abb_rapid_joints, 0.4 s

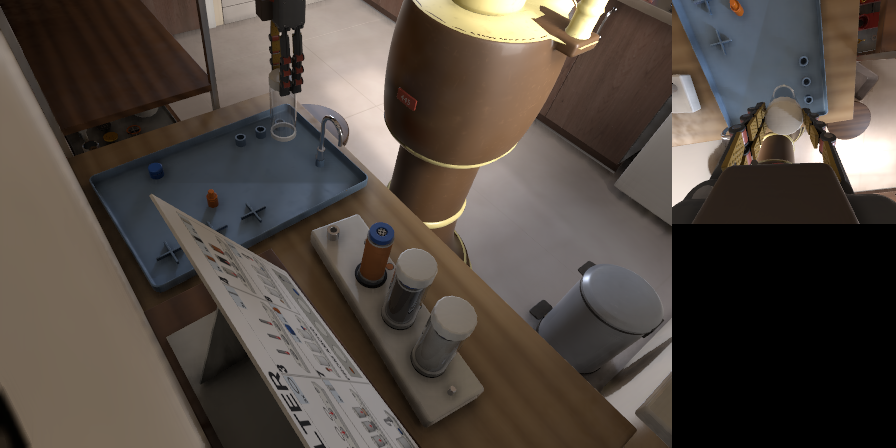R joints 16 8 43 106 0 23 -9, 454 -122 200, 0 0 -100, -12 -99 0, 57. Torso joints 379. Base. Camera 873 583 720, -42 -48 -77, -81 58 8
MoveAbsJ [16.1,7.8,42.9,105.6,0.1,23.3,-9.2], vmax, fine, tool0;
g_MoveTo 57.4;
Set_torso [378.8];
Set_base [0.0,0.0,0.0];

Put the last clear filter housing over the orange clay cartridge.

MoveAbsJ [9.7,-0.7,36.7,109.0,0.0,35.0,-2.8], vmax, fine, tool0;
g_MoveTo 45.4;
Set_base [0.2,0.0,0.0];
